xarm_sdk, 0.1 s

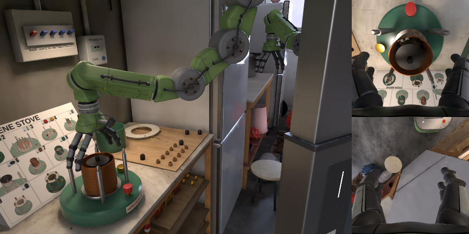R 466 -295 319, 0 0 -100, 0 100 0, 126, tips 18 -74 147, 18 74 147, -18 74 147, -18 -74 147. L 185 674 169, 0 0 -100, -62 78 0, 126, tips 18 89 137, 18 -90 137, -18 -89 137, -18 89 137. Base. Camera -591 726 542, 87 -37 -33, -41 -91 -4
right.set_servo_cartesian([465.7, -294.5, 318.7, -179.9, -0.1, -180.0])
right.set_gripper_position(850)
right.move_thumb(18.4, -73.8, 146.7)
right.move_index(18.4, 73.6, 146.7)
right.move_middle(-18.4, 73.6, 146.7)
right.move_ring(-18.4, -73.7, 146.7)
left.set_servo_cartesian([185.4, 673.7, 169.1, 179.9, 0.2, -141.5])
left.set_gripper_position(850)
left.move_thumb(18.4, 89.4, 137.0)
left.move_index(18.4, -90.0, 136.7)
left.move_middle(-18.4, -89.4, 137.3)
left.move_ring(-18.4, 89.2, 137.4)
base.move(0.0, 0.0, 0.0)

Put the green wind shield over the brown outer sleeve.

right.set_servo_cartesian([465.7, -294.7, 318.7, -179.9, -0.1, -180.0])
left.set_servo_cartesian([185.4, 673.6, 192.2, 180.0, 0.0, -141.5])
left.move_thumb(18.4, 86.4, 139.2)
left.move_index(18.4, -86.0, 138.7)
left.move_middle(-18.4, -86.4, 139.3)
left.move_ring(-18.4, 86.2, 139.4)
base.move(-0.1, 0.0, 0.0)
